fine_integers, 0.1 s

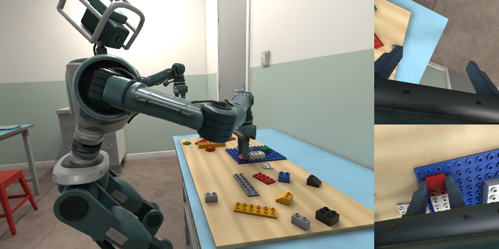R 501 -183 37, 1 0 -100, 16 99 0, 31. L 398 318 182, 0 0 -100, -2 100 0, 110. Base. Camera 80 -852 325, 28 94 -21, 95 -30 -5
50070,-18266,3717,2499,31238,58,3056,39806,31817,18249,-259,31390,-19,11000,0,0,0

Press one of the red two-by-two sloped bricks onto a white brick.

50099,-18398,3767,2496,31290,-37,4556,40197,28683,17566,-2880,31256,-22,7000,-3,3,0
